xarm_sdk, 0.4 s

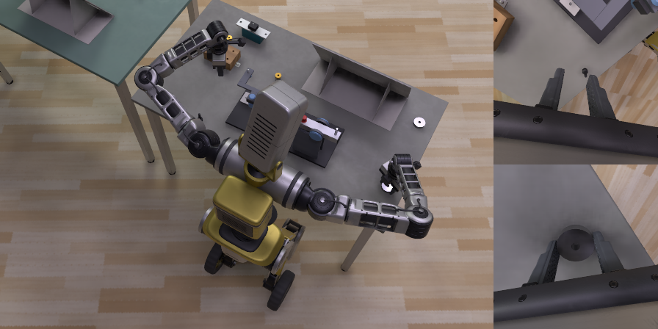R 383 -391 14, 0 0 -100, -47 -88 0, 48. L 380 360 275, 0 0 -100, -87 -50 0, 32. Base. Camera -574 -327 1826, 38 23 -90, 50 -86 -1
right.set_servo_cartesian([383.0, -390.7, 14.0, -179.9, 0.0, -28.3])
right.set_gripper_position(367)
left.set_servo_cartesian([379.9, 360.4, 275.1, -179.9, -0.2, -60.1])
left.set_gripper_position(250)
base.move(0.0, 0.0, 0.0)

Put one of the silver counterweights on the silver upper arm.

right.set_servo_cartesian([381.8, -379.1, 60.6, -179.9, 0.0, -28.3])
right.set_gripper_position(290)
base.move(-0.1, 0.0, 0.0)
